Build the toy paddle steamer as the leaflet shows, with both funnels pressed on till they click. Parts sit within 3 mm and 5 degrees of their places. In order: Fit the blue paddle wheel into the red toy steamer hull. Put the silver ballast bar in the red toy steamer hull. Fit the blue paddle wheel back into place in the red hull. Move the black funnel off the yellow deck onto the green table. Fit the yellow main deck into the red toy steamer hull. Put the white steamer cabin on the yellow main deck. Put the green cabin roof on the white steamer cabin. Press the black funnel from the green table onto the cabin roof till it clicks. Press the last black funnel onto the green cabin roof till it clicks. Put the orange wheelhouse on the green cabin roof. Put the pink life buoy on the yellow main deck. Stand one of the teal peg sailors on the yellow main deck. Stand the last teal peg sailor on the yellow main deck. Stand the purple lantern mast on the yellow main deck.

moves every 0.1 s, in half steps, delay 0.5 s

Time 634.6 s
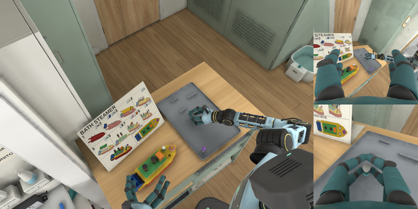C558 R529790410421550535540500591000t519495630i519506631m481516631r481487631e636735356 L477701297520518596592462488112t519566631i519434631m481434631r481566631e492733186

R437474393500456500500e456460576
R436476391498456501500e445464577
R436480391498454501500e433466577
R436484391500454500500
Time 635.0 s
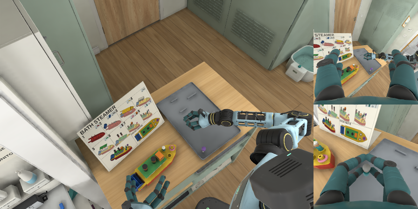C558 R521782396415550519522500598000t519495630i519506631m481516631r481487631e636729363 L477701297520518596592462488112t519566631i519434631m481434631r481566631e492733186

R439488397500454500500
R445496407500458500500
R455504420500464500500
R467514438500472500500
